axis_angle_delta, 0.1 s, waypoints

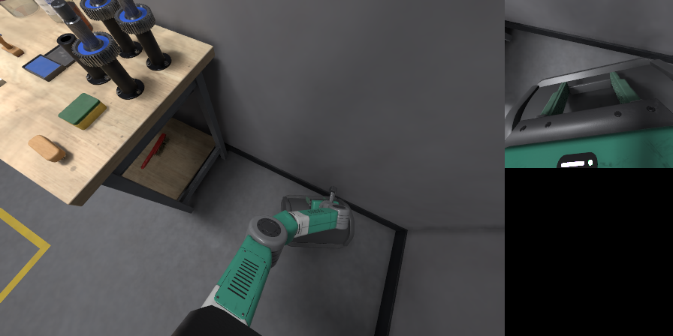R 539 -184 461, 40 20 -89, 43 -90 0, 75. Base. Camera 250 26 1310, 32 17 -93, 46 -89 0

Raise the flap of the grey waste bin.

position: 0.2 0.1 3.5; rotation: 0.44 -0.90 -0.05 8.1; gripper: 7.2
base: 0.0 0.0 0.0
